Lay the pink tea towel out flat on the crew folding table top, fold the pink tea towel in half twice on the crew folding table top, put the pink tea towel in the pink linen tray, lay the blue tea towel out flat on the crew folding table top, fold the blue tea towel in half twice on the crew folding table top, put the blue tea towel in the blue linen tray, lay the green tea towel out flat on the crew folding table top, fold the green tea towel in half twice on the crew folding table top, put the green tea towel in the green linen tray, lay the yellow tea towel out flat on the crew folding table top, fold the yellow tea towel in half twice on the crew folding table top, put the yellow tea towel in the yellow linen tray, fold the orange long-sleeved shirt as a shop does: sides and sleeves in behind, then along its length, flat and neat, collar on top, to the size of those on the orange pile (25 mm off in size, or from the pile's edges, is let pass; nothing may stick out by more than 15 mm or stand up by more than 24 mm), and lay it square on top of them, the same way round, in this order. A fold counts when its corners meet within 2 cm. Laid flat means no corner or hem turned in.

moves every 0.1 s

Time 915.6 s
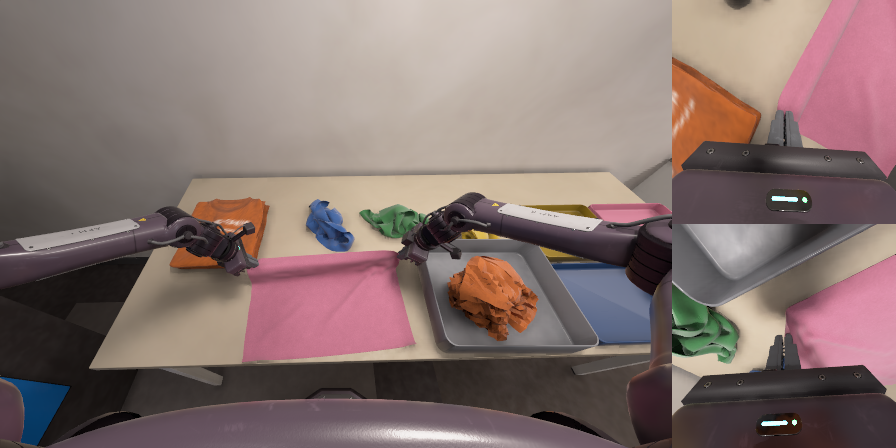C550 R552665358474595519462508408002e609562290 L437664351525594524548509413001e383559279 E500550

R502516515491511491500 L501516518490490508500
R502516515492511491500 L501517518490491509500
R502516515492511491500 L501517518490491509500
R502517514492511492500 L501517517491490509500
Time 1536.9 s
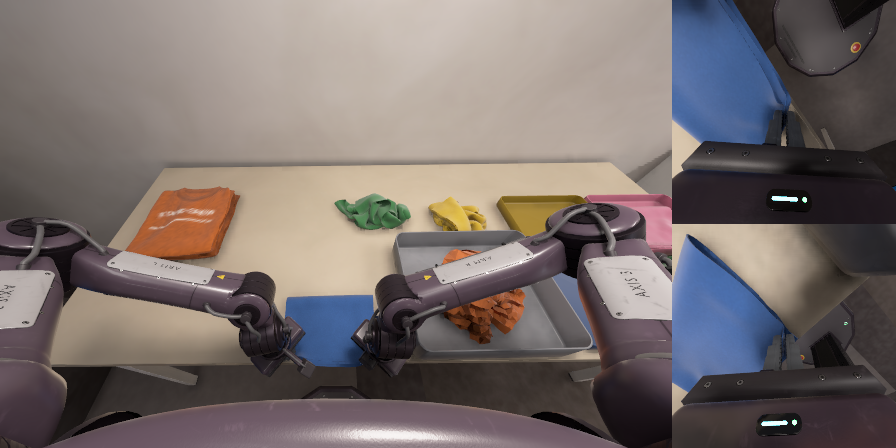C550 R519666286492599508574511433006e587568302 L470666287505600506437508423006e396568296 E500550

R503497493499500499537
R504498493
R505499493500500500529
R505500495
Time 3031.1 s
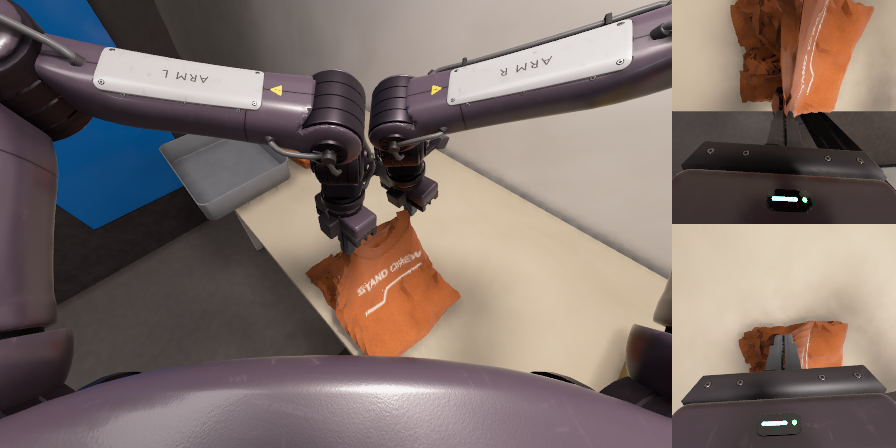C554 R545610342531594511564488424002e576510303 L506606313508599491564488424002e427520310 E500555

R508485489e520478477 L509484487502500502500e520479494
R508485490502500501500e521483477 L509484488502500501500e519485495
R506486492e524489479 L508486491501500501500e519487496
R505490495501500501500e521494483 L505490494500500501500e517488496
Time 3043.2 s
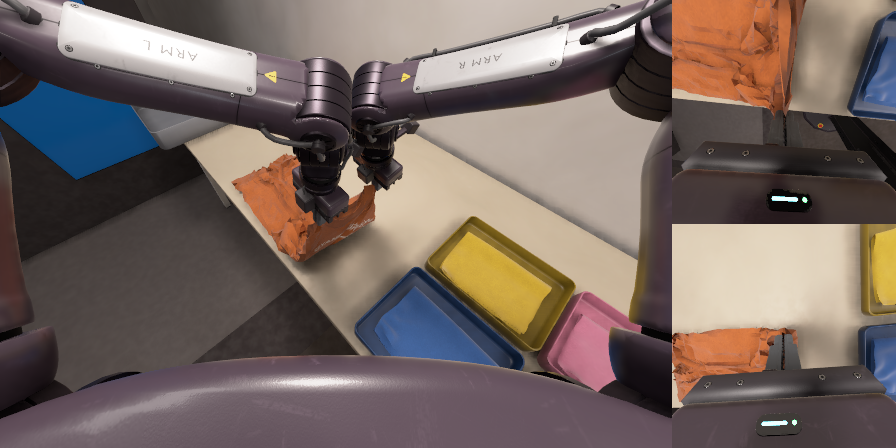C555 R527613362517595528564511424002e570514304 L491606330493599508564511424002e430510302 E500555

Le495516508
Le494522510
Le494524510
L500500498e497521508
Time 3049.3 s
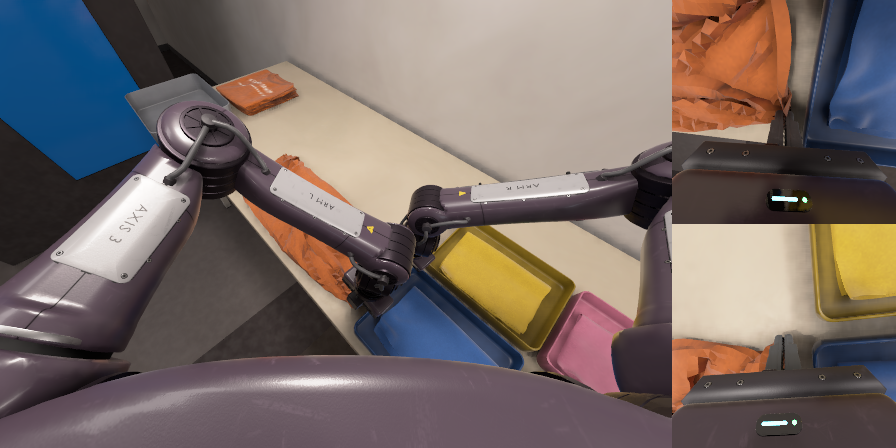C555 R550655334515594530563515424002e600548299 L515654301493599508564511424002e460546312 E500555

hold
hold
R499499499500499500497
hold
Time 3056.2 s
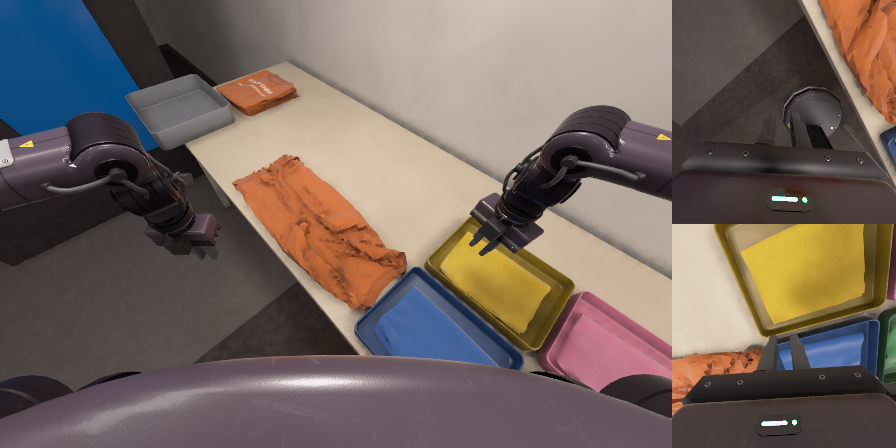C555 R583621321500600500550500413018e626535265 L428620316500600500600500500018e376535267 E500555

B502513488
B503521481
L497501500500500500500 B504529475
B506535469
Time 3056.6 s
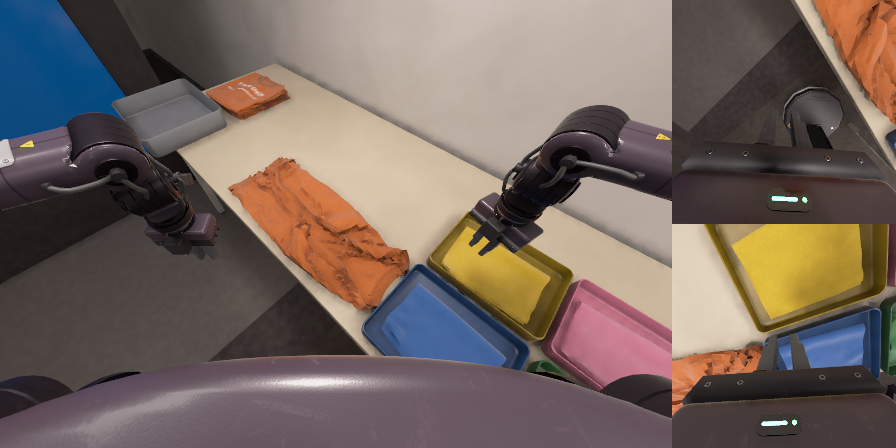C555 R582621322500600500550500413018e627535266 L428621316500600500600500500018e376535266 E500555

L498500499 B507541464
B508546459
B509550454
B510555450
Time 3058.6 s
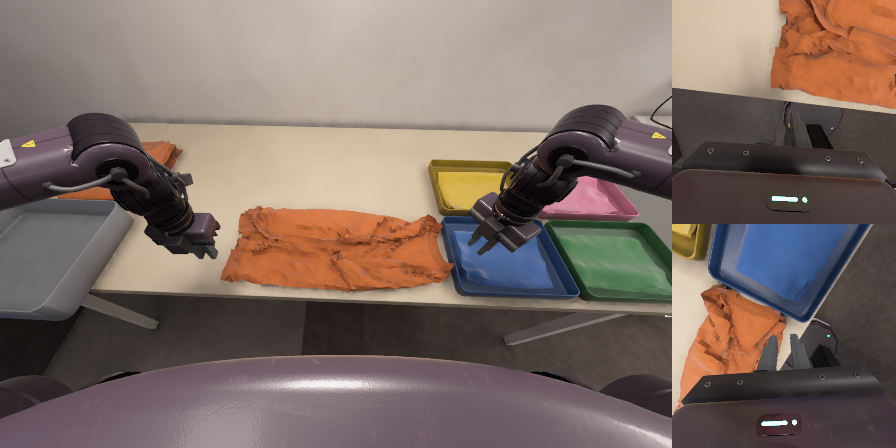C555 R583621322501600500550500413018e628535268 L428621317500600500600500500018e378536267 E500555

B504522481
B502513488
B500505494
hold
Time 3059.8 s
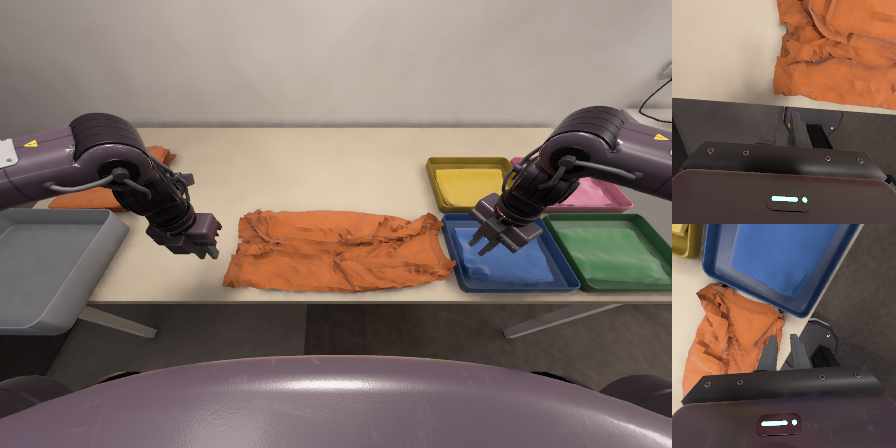C555 R583622322500600500550500413018e626536265 L428621317500600500600500499018e376535268 E500555

R497501500500502500505 L502504503500505500512
R494501500500503500500 L504506506500510500500
R492502501500505500504 L506508508500514500523
R491503501500506500500 L508510509500517500500
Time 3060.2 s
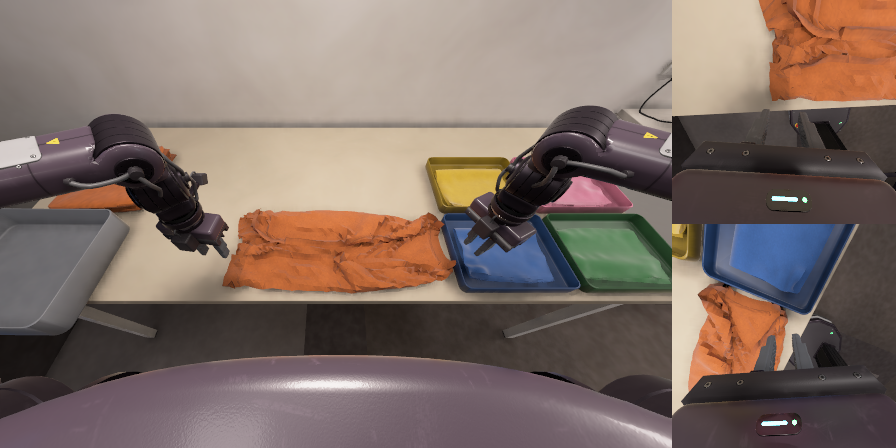C555 R580622323500600500544500410023e625535267 L430624320500600499598500483041e378535272 E500555

R491503501500507500500 L508511510500518500510
R490503501500507500500 L508511510500518500500
R490502502500506500503 L508511510501518500511
R490502502500506500500 L509511509501518500500e510496514
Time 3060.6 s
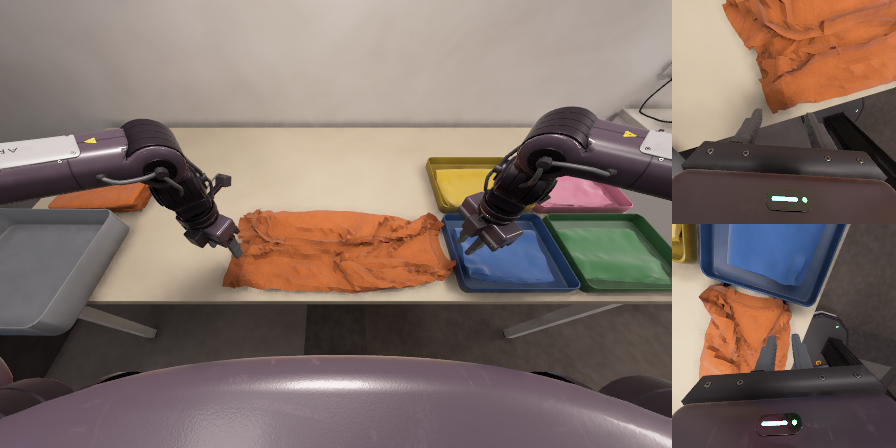C555 R576623324500600500535500406022e623534271 L434628324500600500590500456061e382534279 E500555

R490503501500507500505 L509510509500518500510
R490503501501507500500 L508510510500518500500
R491503501501506500500 L508511509500517500510
R491502501500506500500 L508511509501517500500
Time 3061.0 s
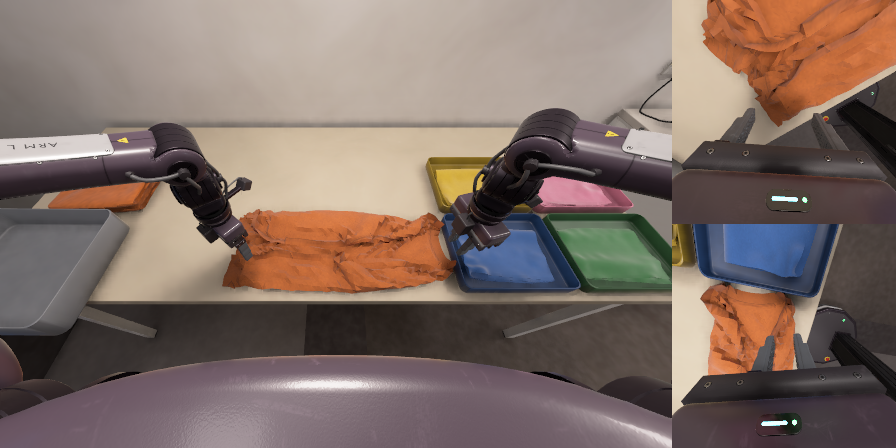C555 R572624324501600500527500404027e621534274 L437632328499600499577500436082e386534285 E500555

R490502501500506500504 L508511509501518499509
R488503502500506500500 L508512510500518499500
R486504502500506500500 L508512510500518500505
R484505502500506501500 L509512510501518500500e514498514
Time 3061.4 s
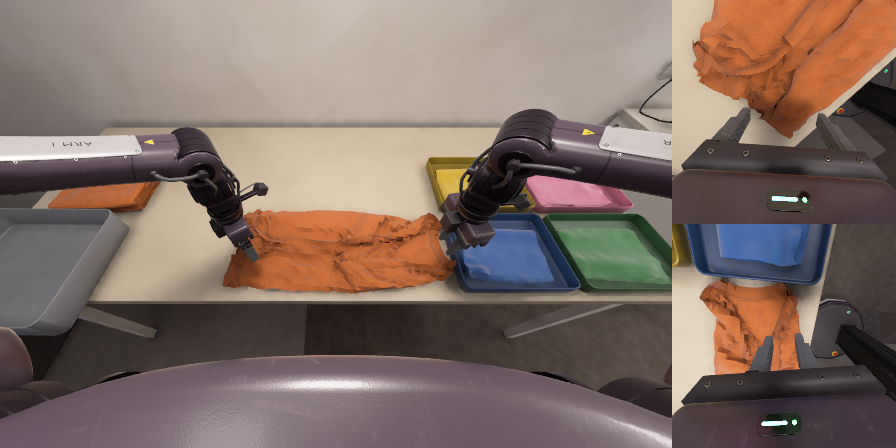C555 R566625326501600500516500401031e619533279 L442638334500600500553500415096e391535290 E500555

R482505502500506501504 L509512510501518500504
R481506502500505500500 L509512511500517500500
R480508501500505500503 L509513511500517500505e513508513
R479508501500505500500 L508514512500518500500
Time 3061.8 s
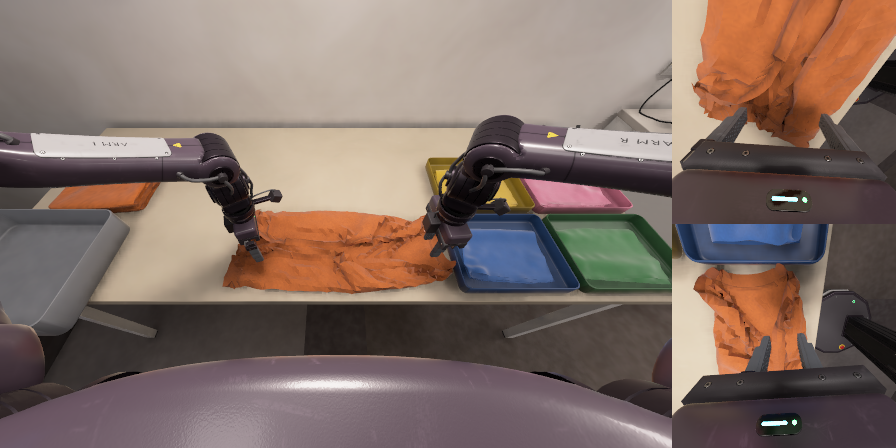C555 R559628327500600500509500400038e614533286 L445643338500600500532500405105e397536296 E500555

R479507502500505500500 L508514512500518500504
R481506502501505500500e485498514 L508513511501517500500
R483505502501504500500 L507512510501515500500
R487503500500503500500 L505512507500511500500
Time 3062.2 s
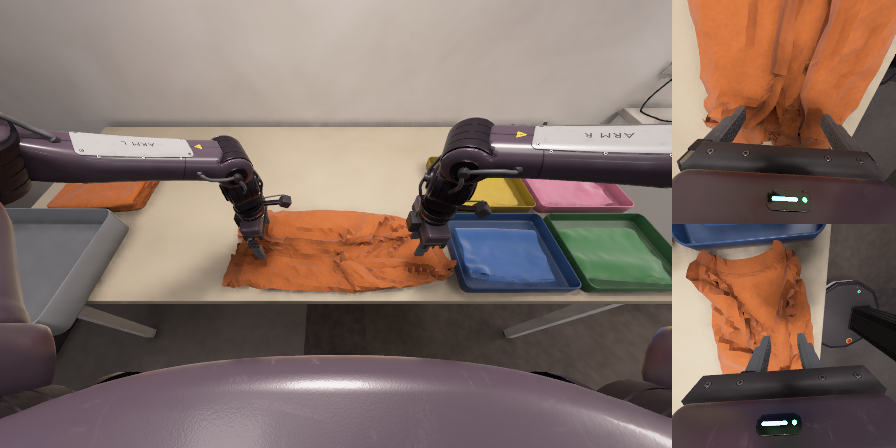C555 R550629328501600500502500400038e608532292 L449648344500600500505500400109e403538301 E500555

R491503499500502501505 L504513504500507500500
R496502500 L502514501
R499501499500500500500 L500514499501501500500
L500514499
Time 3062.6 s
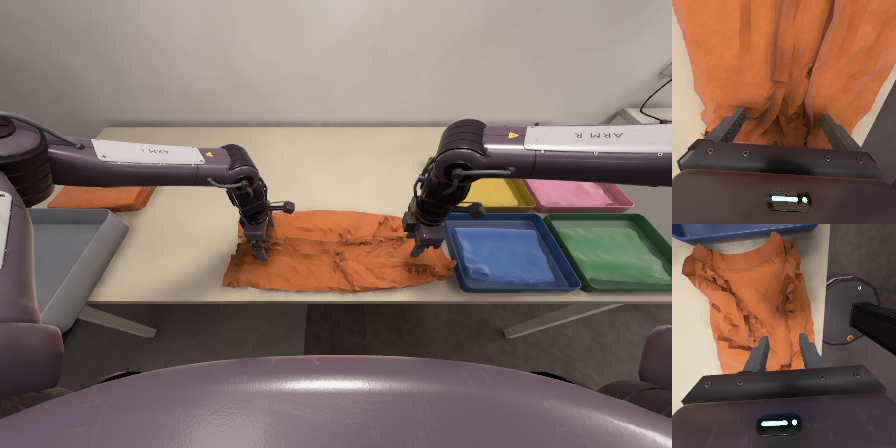C555 R548630328500600500500500400043e606533293 L449654345499600500500500400109e405541303 E500555

R499501499500500500497 L500515499
L500513499
L500512499e499512501
L500508499e498512499
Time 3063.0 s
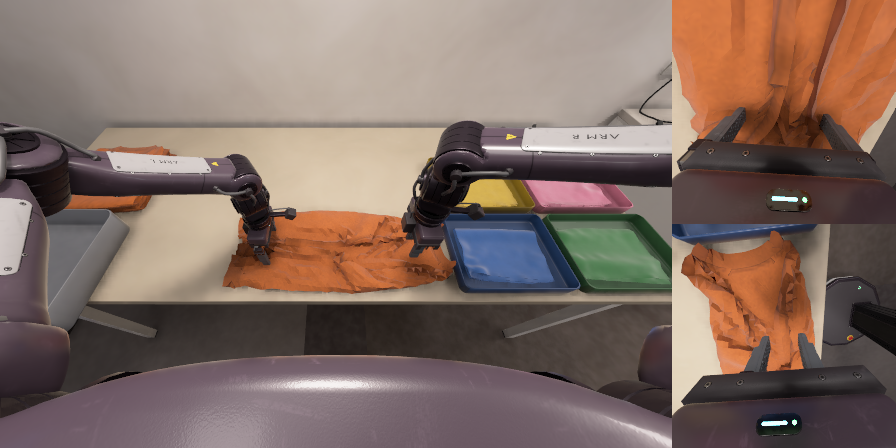C555 R548631328500600500500500400040e606533293 L449661345500600500500500400109e406547304 E500555

L499506499e498509499
hold
L499505499500500500500
R500500500
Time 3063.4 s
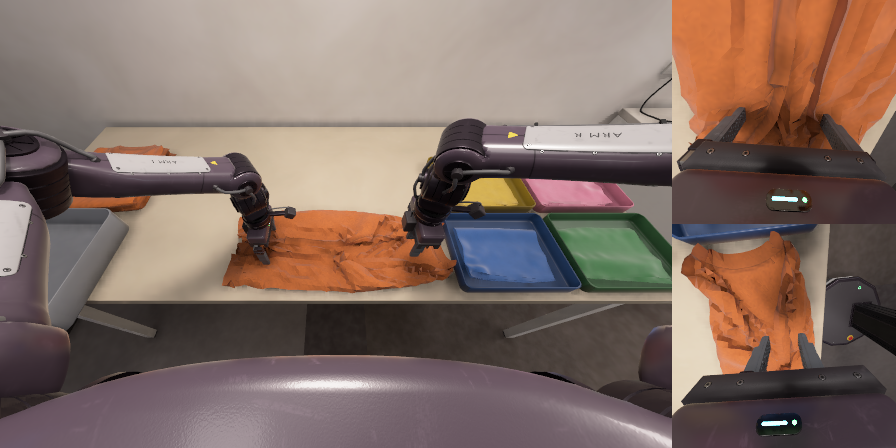C555 R548630328500600500500500400040e606533294 L449659345500600500500500400109e405548304 E500555

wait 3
R500501500
R500502501
hold
hold
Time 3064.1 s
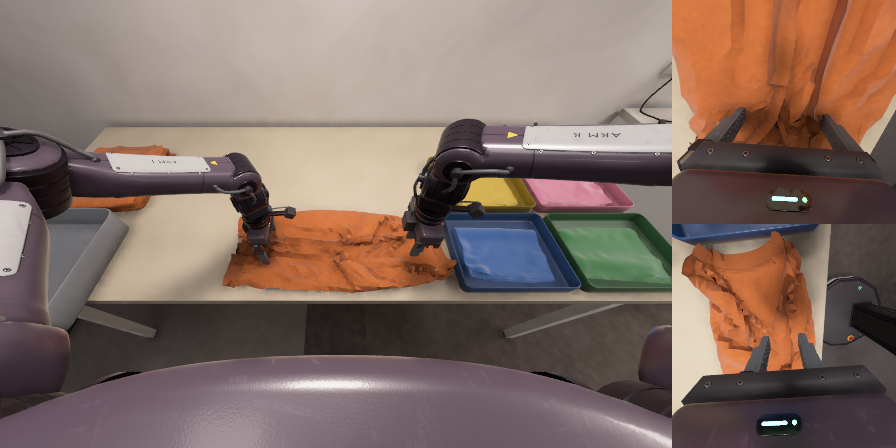C555 R548630329500600500500500400040e606533294 L449659345500600500500500400109e405548304 E500555

R499501499
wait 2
L498504499
L497504499
L493504499
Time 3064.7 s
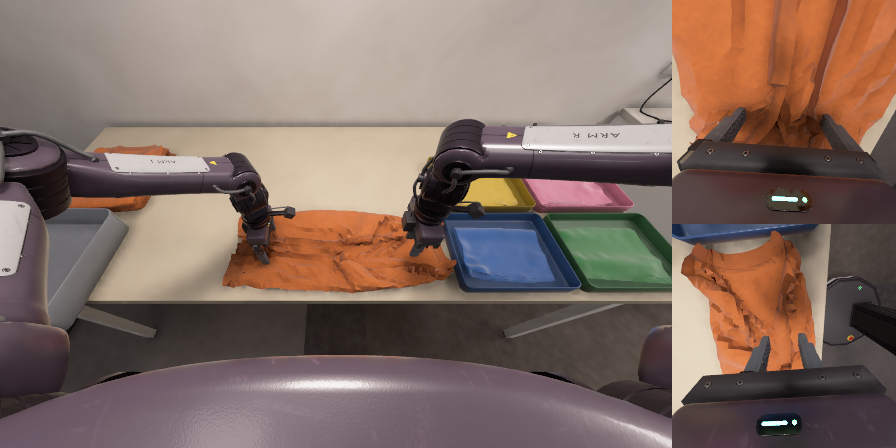C555 R548630328500600500500500400040e606533294 L449659345500600500500500400109e405547303 E500555

L489504499
L486504499
L485505499
L484505499
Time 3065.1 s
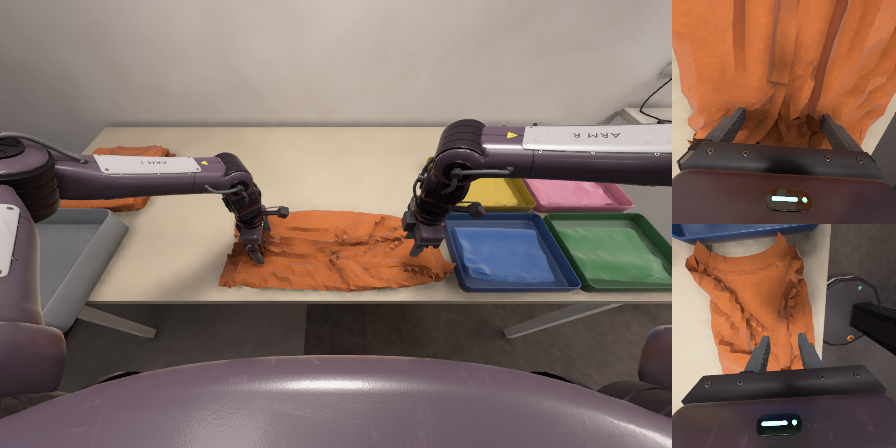C555 R548630328500600500500500400040e606533294 L444659345500600500500500400109e403547302 E500555

L484505499
L484505499
L483504499
L483504499
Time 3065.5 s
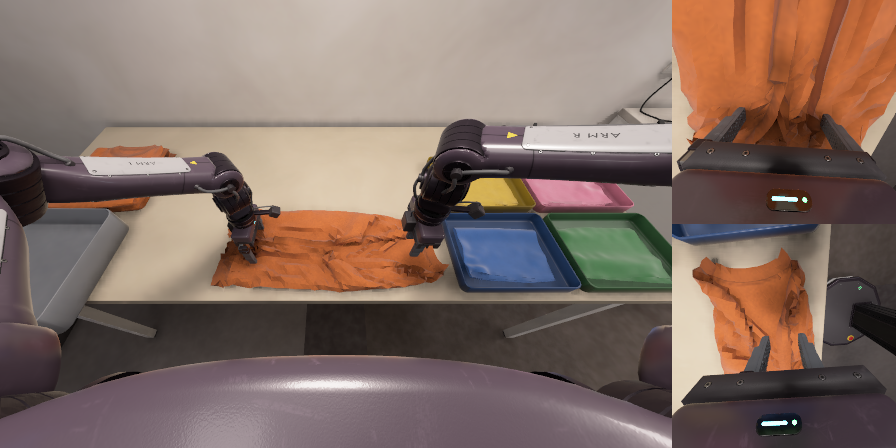C555 R548630328500600500500500400040e606533294 L439659346500600500500500400109e400547300 E500555

L483504499
L483505499e493504495
L484505499e493506494
L484505499
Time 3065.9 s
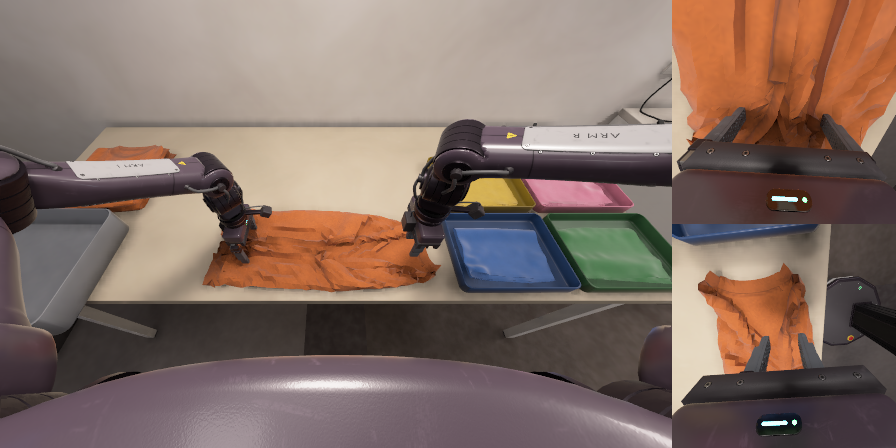C555 R548630328500600500500500400040e606533294 L433659346500600500500500400109e397548298 E500555

L485505500
L488504499
L491504499
hold
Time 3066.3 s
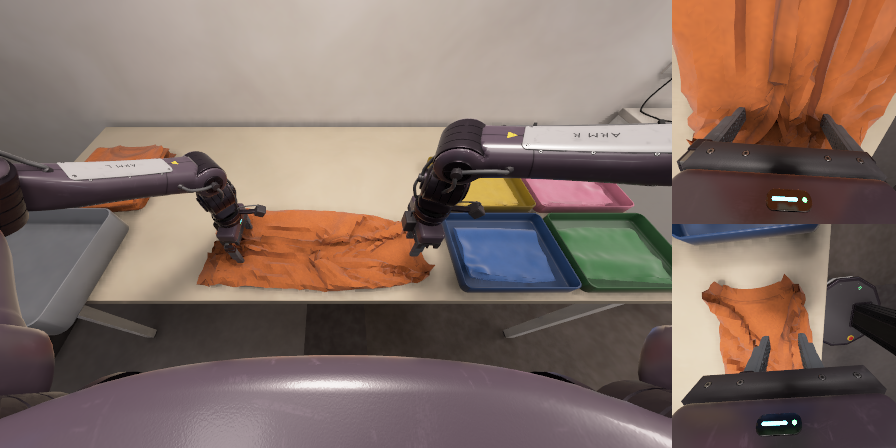C555 R548630328500600500500500400040e606533294 L430659346500600500500500400109e395548296 E500555

hold
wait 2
L497501498
L497497498
L498489499
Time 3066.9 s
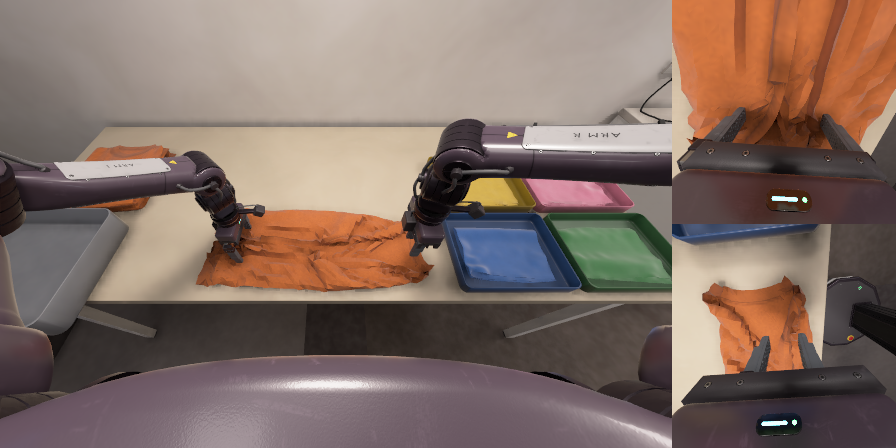C555 R548630328500600500500500400040e606533294 L429659346500600500500500400109e395547296 E500555

L500480500
L501475500
L501474499
L500475499
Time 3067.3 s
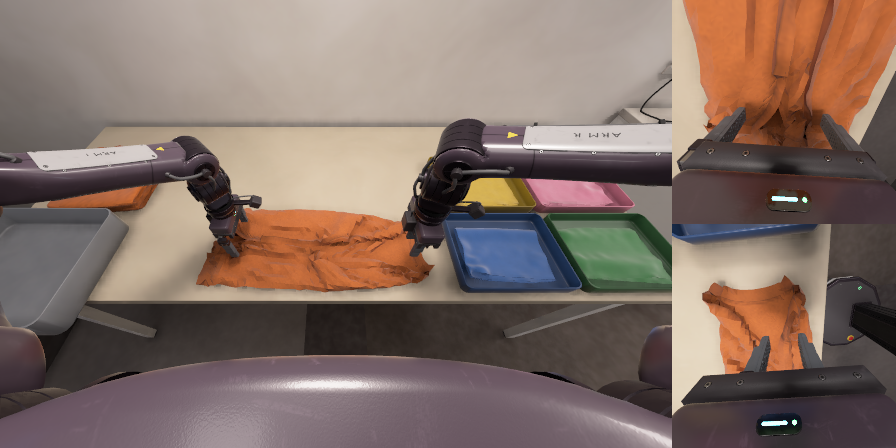C555 R548630328500600500500500400040e606533293 L429648346500600500500500400109e393543293 E500555

L500479498
L501485499
L501491500
hold
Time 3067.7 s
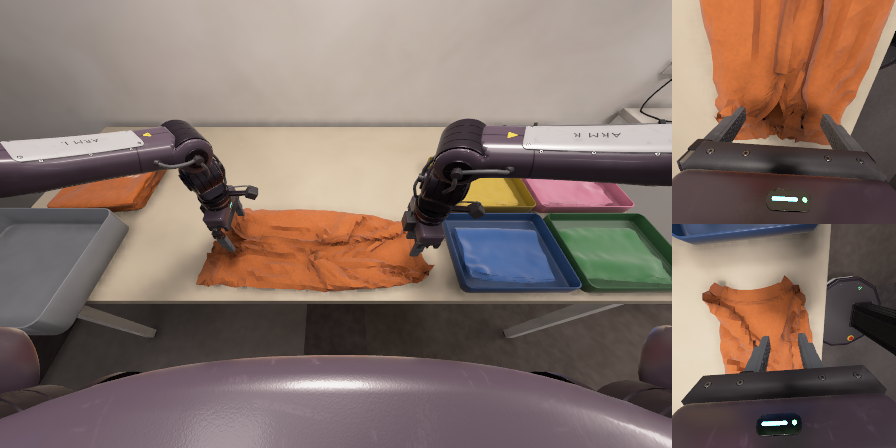C555 R548630328500600500500500400040e606533293 L430641346500600500500500400109e391540292 E500555

L500500499
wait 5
L500501499
hold
hold
R500501498 L505501498
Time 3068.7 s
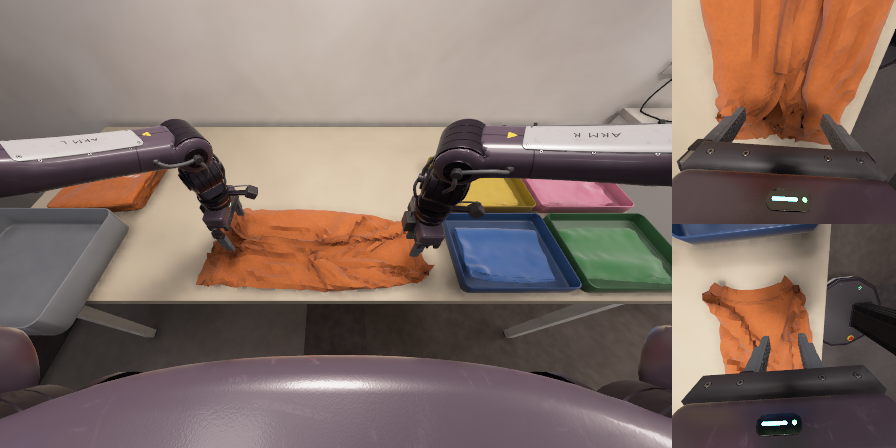C555 R548630328500600500500500400040e606533293 L430641346500600500500500400109e391540292 E500555

R499503498 L511500497500500500489
R499505497 L521497493e506496506
R498507496500500500504 L529496490500500500479e509495508
R497508496 L533496490e511497510
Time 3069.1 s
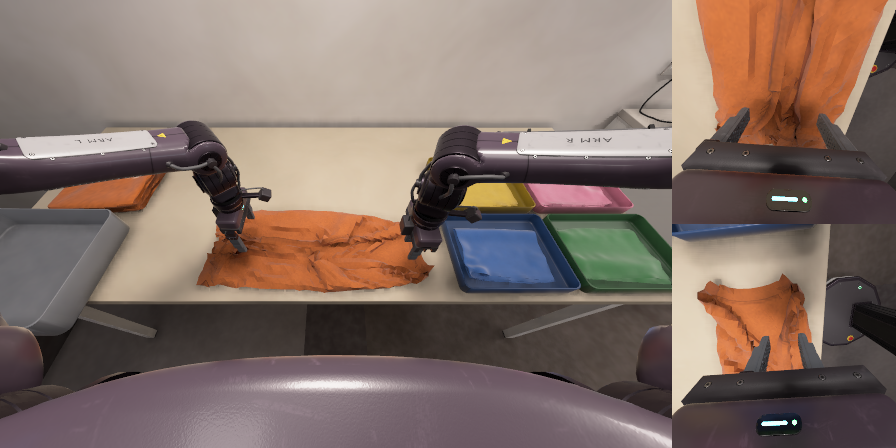C555 R547633327500600500500500400040e606534294 L440640343500600500500500400090e394539294 E500555

R497508495 L534496490500500500480e513499511
R496507496 L535496490e515498512
R496508495 L535497488500500500489
R497507496 L536497488
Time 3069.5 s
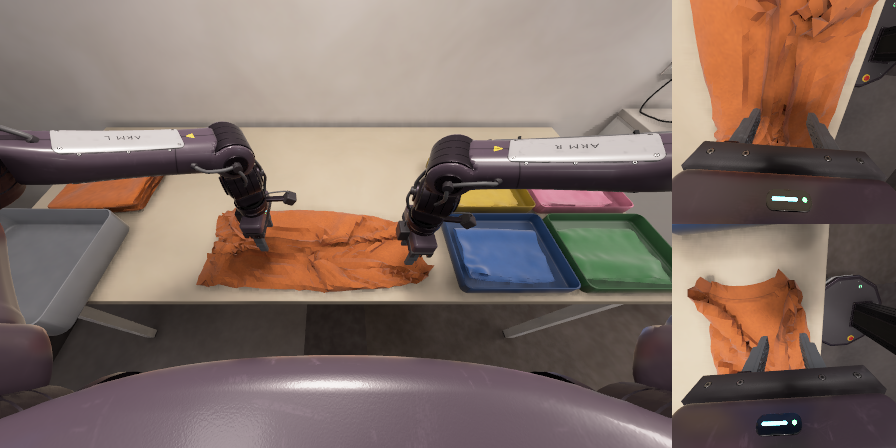C555 R545636326500600500500500400044e605535295 L455638339500600500500500400066e400539299 E500555

R497507495 L537497489500500499492
R497507495500500501503 L537498489
R497508496500500502500 L536501488500500498497
R497508497500500504500 L537505488500501496500e516504510
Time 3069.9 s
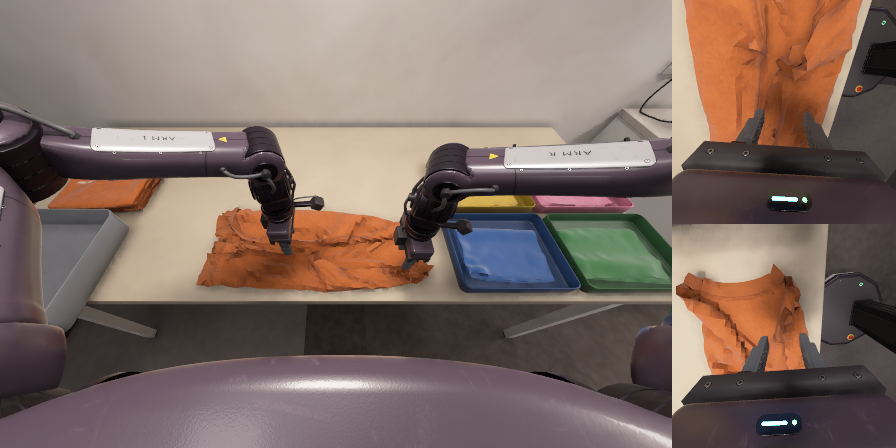C555 R544639324498600500500500400044e605537296 L471638334502600500500500400055e408541304 E500555

R498507497500500506500 L536507488500501494497e514505508
R498507497501500507503 L537508489500500493500e513508507
R498508496501500507495 L537508488500500493497e513511506
R498507496500500506500e510506491 L537508487500500493500e513511506
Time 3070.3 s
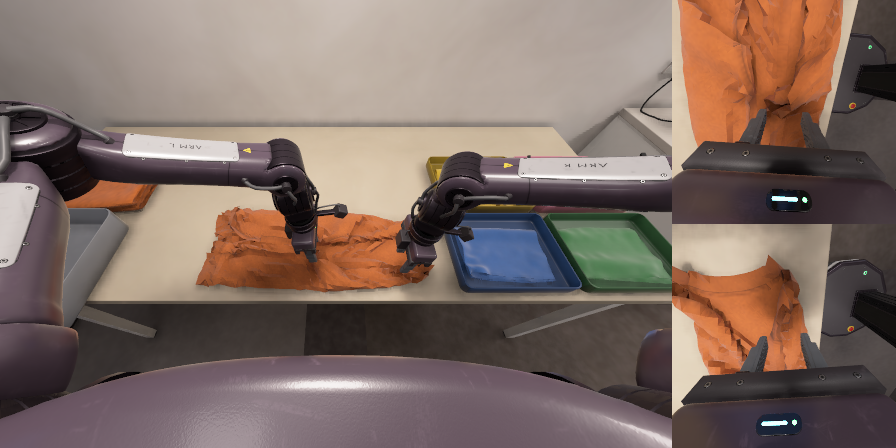C555 R543641323488599500500500400044e609539292 L488640330512599500500500400049e414542308 E500555

R498506496500500506500 L536509486500500493496e514512506
R497506497500500507500 L536509487500500493500e515512506
R497508496500500507500 L537510487500500493497e517513506
R498507496500500506500 L536508488500500493500
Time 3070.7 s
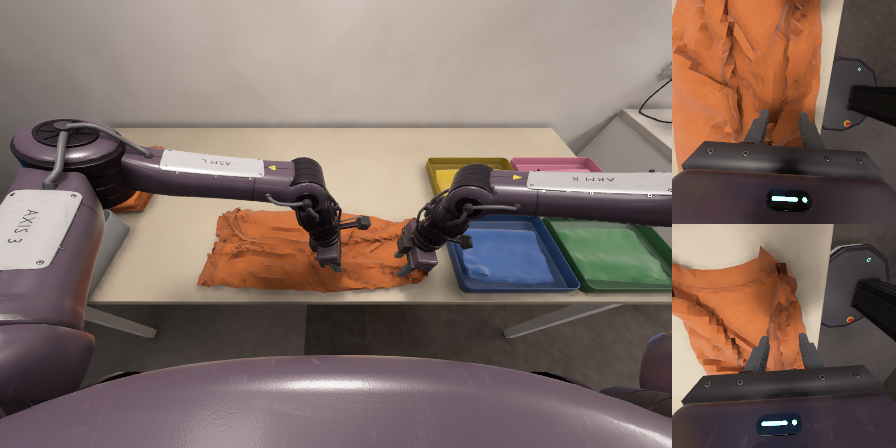C555 R542646322478598500500500400042e613543288 L504646324522598500500500400042e421550310 E500555

R499507497500500506500 L532506489500500494500
R499505498500500504500 L523505492501500495500
R498503499500500503500 L514503495
L505502497500500499500
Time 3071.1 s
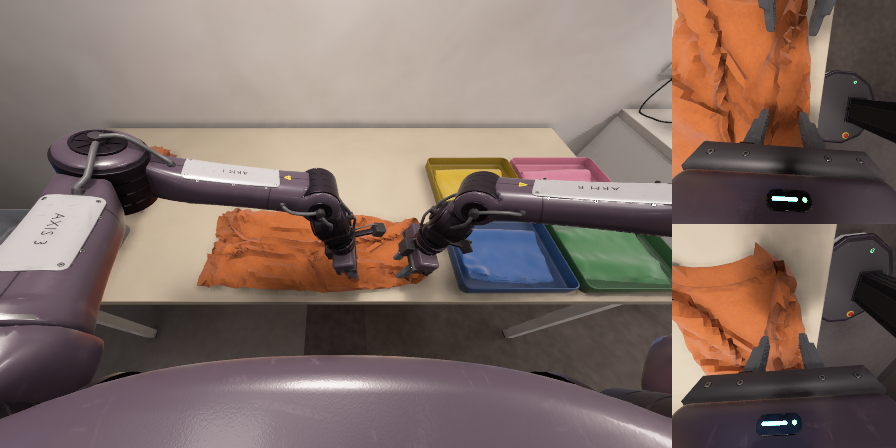C555 R542647322473596500500500400042e615545286 L513647322527596500500500400042e425554312 E500555

hold
hold
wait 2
R500500498
hold
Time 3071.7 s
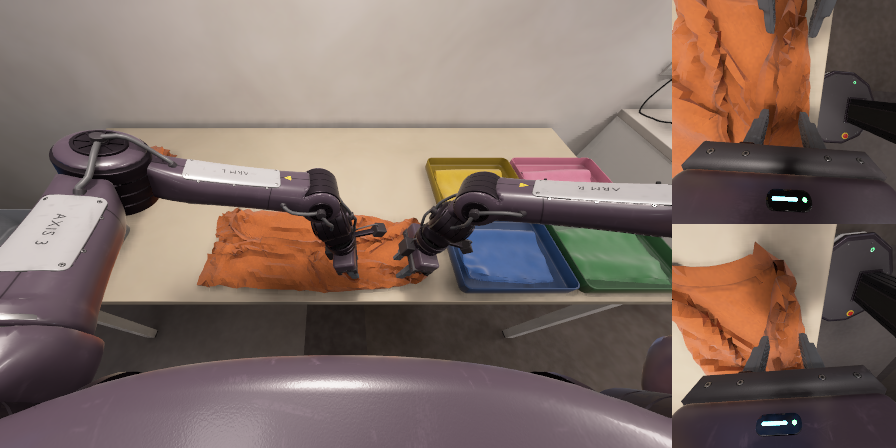C555 R542647321472596500500500400042e616545286 L513648321527596500500500400042e426554312 E500555

L498500499
R499501499
L499501499
hold
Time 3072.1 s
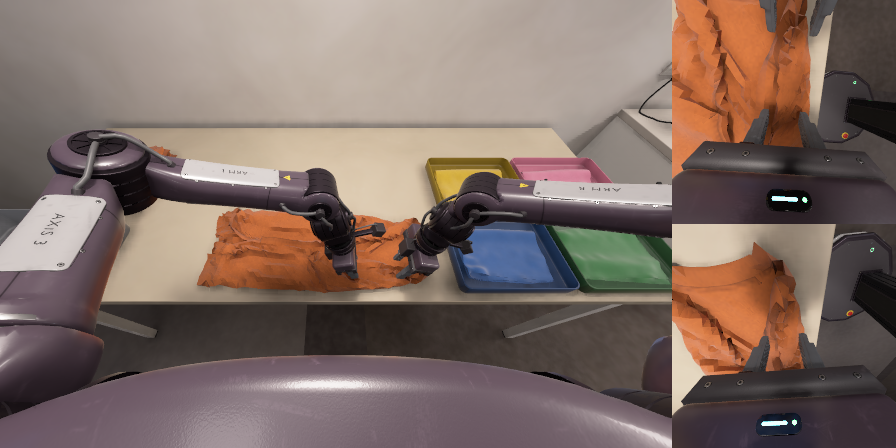C555 R542647321472596500500500400042e616545286 L513647321527596500500500400042e425554311 E500555

R499501499e501504499 L500501499
R499504499 L502503500
R498508499 L503507500500500500503
R497514501 L506514500
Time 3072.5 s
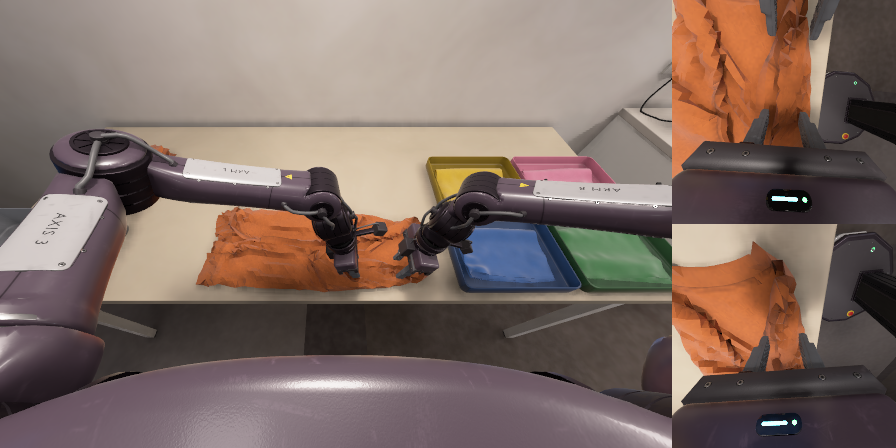C555 R541648321472596500500500400042e615545286 L514648322527596500500500400042e426554312 E500555

R497519501 L507520501
R499518501 L505518501
R499515500 L502514500500500499496
R499513498 L500512500
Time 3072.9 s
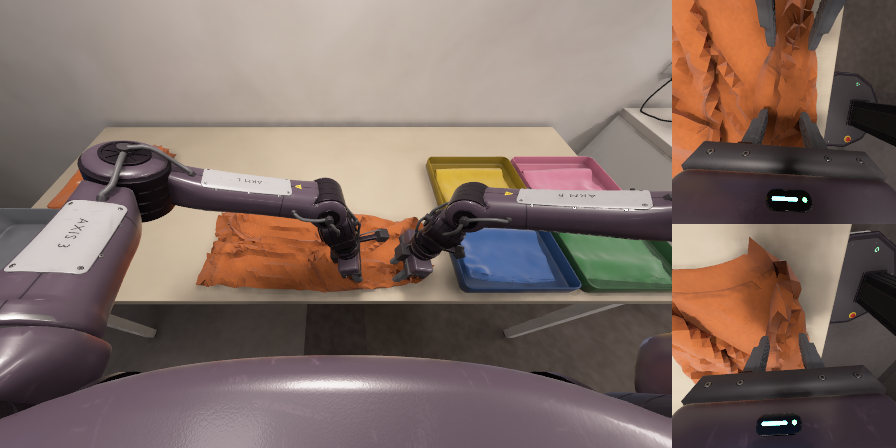C555 R541655322472596499500500400042e613549288 L516655322527596500500500400045e429559312 E500555

R499511498 L499510499
R499507499 L500507499501500500505
R499504499 L500505500501500500514
hold
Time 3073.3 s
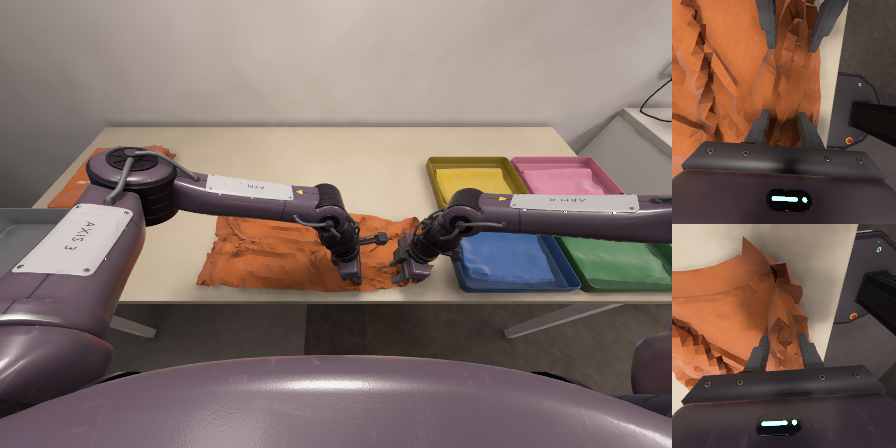C555 R541658322472596500500500400042e613551289 L516658322528596500500500400040e430561312 E500555

hold
hold
L500501499500500500503
L500501499500500500490
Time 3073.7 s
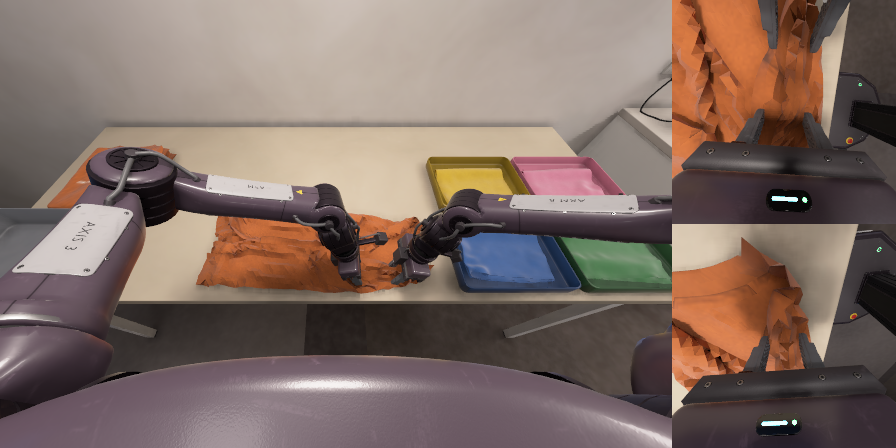C555 R541659321472596500500500400042e613551289 L516658322528596500500500400055e430561312 E500555

L500501498500500500490
L499501499500500500490
L499501499500500500497
hold
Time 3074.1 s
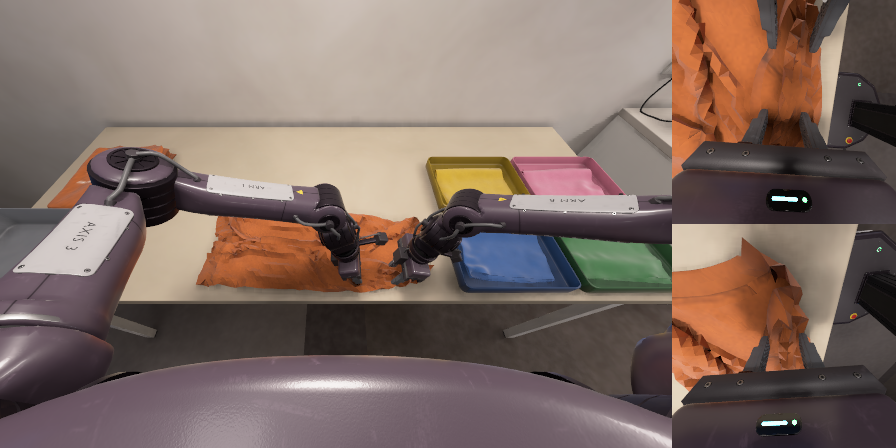C555 R541659321472596500500500400042e613551289 L516658322527596500500500400045e430561312 E500555

hold
R500501500500500500493 L500501499500500500490
hold
L499501500501500500497
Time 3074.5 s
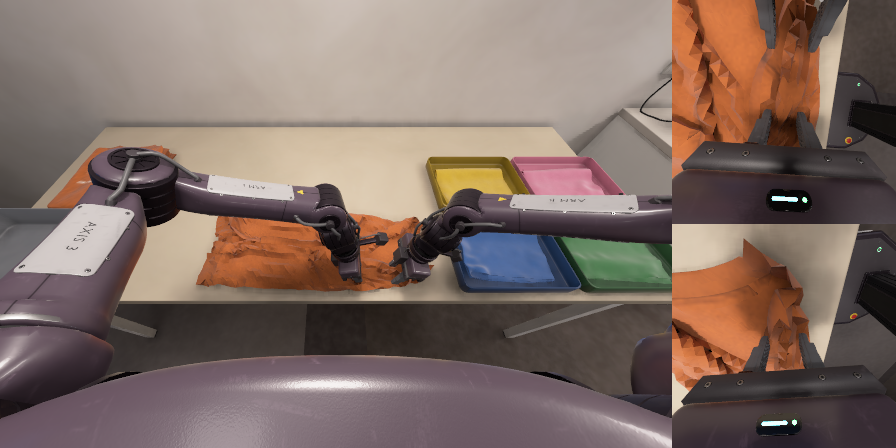C555 R541659322472596500500500400042e613551289 L516658322527596500500500400033e430561312 E500555

R499500499500500500504 L499501500501500500490
hold
L500501499500500500509
hold
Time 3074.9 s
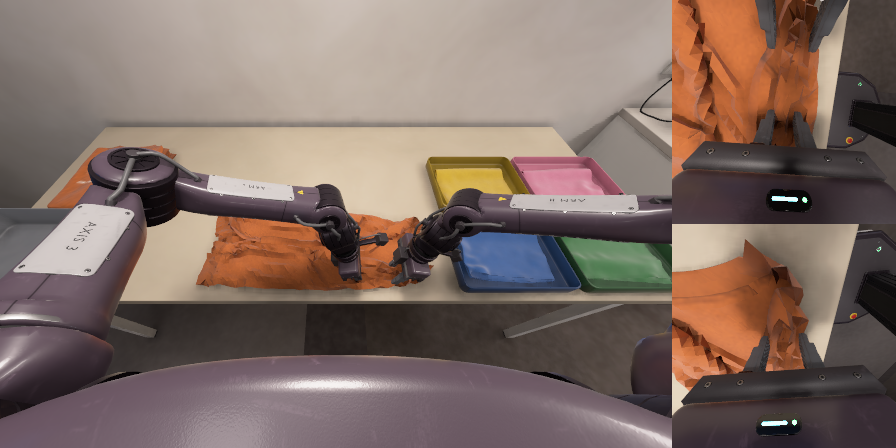C555 R541658322472596499500500400037e613551289 L516658322527596500500500400025e430561312 E500555

hold
L499501500
hold
R499501499501500500494 L499501499500500500494
